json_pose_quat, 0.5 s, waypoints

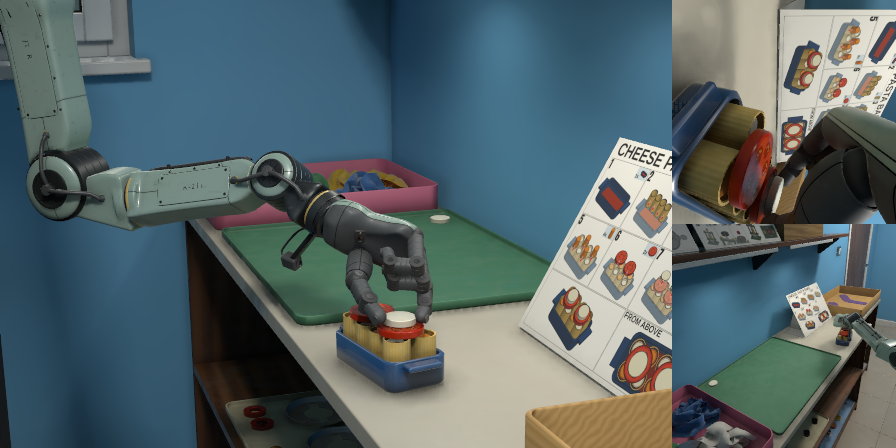R 245 -568 88, -49 -71 -50, 83 -56 -2, 20, tips 19 29 149, 21 82 151, 9 53 81, -14 50 72. Base. Camera -686 -1455 501, 66 71 -23, 73 -68 -2
{"arm": {"position": [0.245, -0.568, 0.088], "rotation": [0.228, 0.763, 0.412, -0.443], "gripper": 0.020, "thumb": [0.019, 0.029, 0.149], "index": [0.021, 0.082, 0.151], "middle": [0.009, 0.053, 0.081], "ring": [-0.014, 0.050, 0.072]}, "base": [0.000, 0.000, 0.000]}

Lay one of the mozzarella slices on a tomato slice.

{"arm": {"position": [0.245, -0.568, 0.084], "gripper": 0.005, "thumb": [0.020, 0.035, 0.148], "index": [0.021, 0.076, 0.150], "ring": [-0.014, 0.050, 0.073]}}
